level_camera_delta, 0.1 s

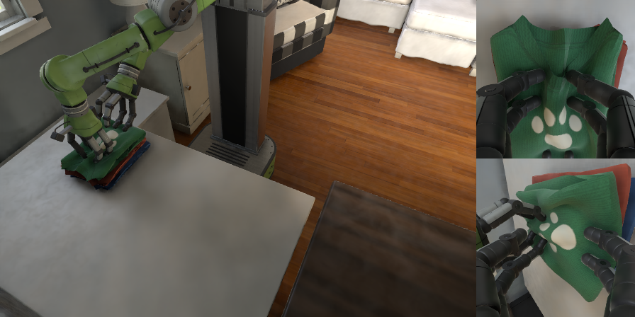R -384 637 676, -31 62 -72, 24 79 57, 66, tips 18 -41 147, 18 41 147, -18 41 147, -18 -41 147. L -419 664 581, -4 99 -9, -91 0 41, 23, tips 18 19 146, 18 -20 145, -18 -26 145, -18 22 145. Base. Camera 1490, 0 76 65, 100 0 0

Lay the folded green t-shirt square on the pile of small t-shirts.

R500502500500500500505t500500500i500504500m500501500r500500500 L500500499500500500501t500499500i500500500m500501501r500500501 B500500500
